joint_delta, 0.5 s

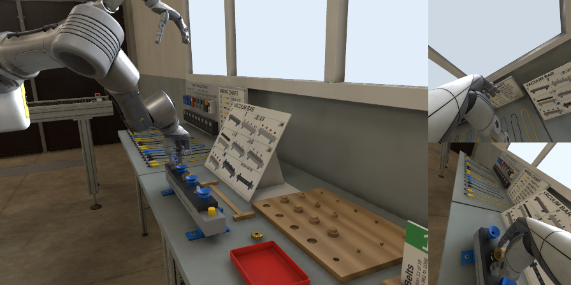R joints 58 87 -93 129 35 -26 48, 520 -308 94, 1 -1 -100, 78 62 0, 22, tips 14 24 134, 16 77 136, 7 47 80, -11 43 71. L joints 111 37 -67 70 -102 90 -124, 674 -29 505, 0 0 -100, -100 0 0, 104, tips 9 10 133, 25 -112 135, 6 -113 135, -11 -113 131. Torso joints 758. Camera 86 -1242 415, 51 82 -24, 84 -54 -5

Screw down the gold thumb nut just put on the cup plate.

R500499501499501500501492t501505500i500492500m500500500r500500500
